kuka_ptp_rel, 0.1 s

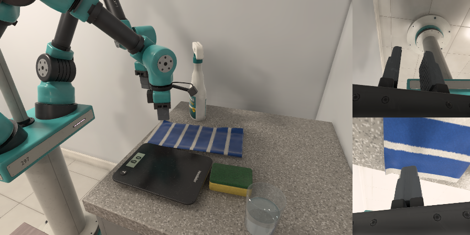R joints -29 49 96 -22 48 25, 616 31 53, -2 2 -100, 34 -94 -3, 0. L joints -12 21 129 -32 39 29, 480 221 92, -1 0 -100, -17 -99 0, 30. Camera 863 -576 390, -28 84 -47, 95 30 -4

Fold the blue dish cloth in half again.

R: PTP_REL {A1 0.06, A2 -0.19, A3 0.61, A4 -0.38, A5 -0.49, A6 -3.61}
